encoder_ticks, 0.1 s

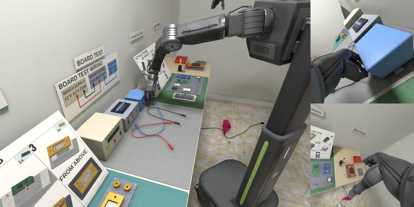R joints 122 33 -97 94 85 -81 62, 559 -99 519, 0 0 -100, 100 0 0, 81, tips 13 -10 103, 18 89 104, 3 89 105, -11 90 102, -24 88 86. L joints 76 48 -125 64 85 -79 157, 434 480 51, -1 0 -100, 70 -71 -1, 11, tips 11 -27 104, 22 -50 105, 4 -51 104, -9 -36 47, -18 -35 43. Torso joints 880. Base. Camera -430 884 596, 76 -39 -52, -47 -88 -1
3433,2419,948,3122,3012,1127,2758,81,13,-10,103,18,89,104,3,89,105,-11,90,102,-24,88,86,2911,2593,625,2771,3010,1149,3833,11,11,-27,104,22,-50,105,4,-51,104,-9,-36,47,-18,-35,43,880,0,0,2048

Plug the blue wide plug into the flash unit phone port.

3432,2416,948,3117,3012,1127,2757,81,13,-10,103,18,89,104,3,89,105,-11,90,102,-24,88,86,2909,2588,627,2757,3012,1151,3825,0,19,-60,87,17,-34,97,4,-35,96,-9,-35,47,-18,-35,43,880,0,0,2048
